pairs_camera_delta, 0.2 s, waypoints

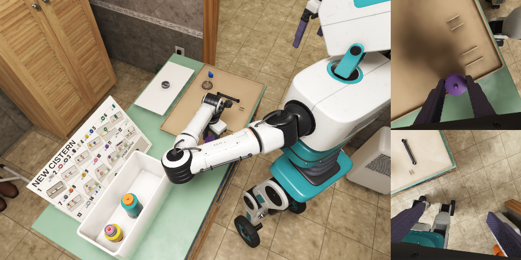R 459 -372 1052, 0 56 83, 84 -45 29, 128. L 63 47 1148, 1 56 83, 69 59 -41, 41. Base. Camera 1849, 0 -55 -83

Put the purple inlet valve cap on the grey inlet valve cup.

R: position x=+0 y=+0 z=+0 | L: position x=-24 y=+1 z=-44 rotation rx=+0.0 ry=-7.6 rz=-11.3 grip=-10 | base forward=+0 left=+0 turn_left=+0.0
